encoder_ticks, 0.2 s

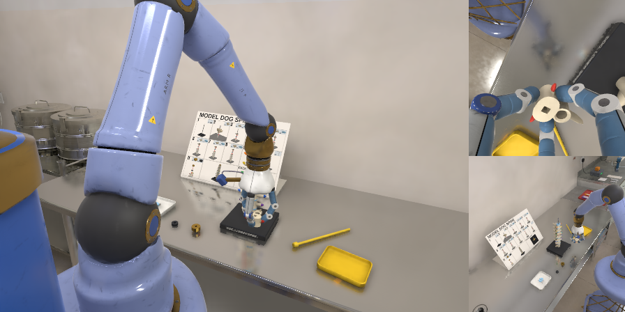R joints 5 23 -30 122 18 39 -28, 384 -192 107, 0 0 -100, 95 -32 0, 23, tips 0 -18 146, 17 10 147, -19 11 146. Torso joints 530. Base. Camera -270 -190 525, 93 8 -35, 10 -99 4
2100,2311,1705,3438,2250,2493,1727,23,0,-18,146,17,10,147,-19,11,146,530,0,0,2048

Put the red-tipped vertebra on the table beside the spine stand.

2129,2352,1736,3452,2288,2438,1693,8,0,-8,142,2,1,139,-6,4,140,530,0,0,2048
